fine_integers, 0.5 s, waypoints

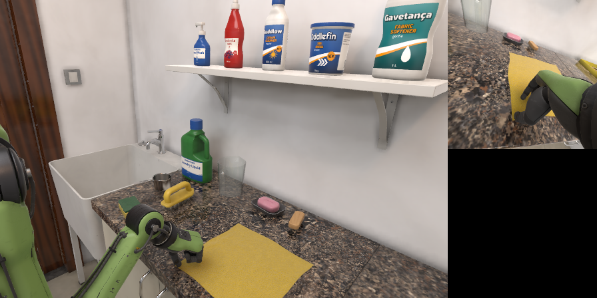R 437 -186 15, 9 16 -98, 92 -39 2, 18, tips 14 23 124, 15 70 125, 6 43 74, -10 40 66. Camera 74 -683 564, 67 67 -33, 71 -70 2
43705,-18617,1490,-25317,-16884,-2533,1850,1402,2336,12384,1500,7039,12521,635,4333,7444,-1020,4013,6604

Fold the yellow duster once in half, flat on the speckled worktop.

44428,-19053,1327,-25397,-16844,-2457,0,1577,4017,12026,1704,5494,12147,643,4328,6891,-1020,4020,6086
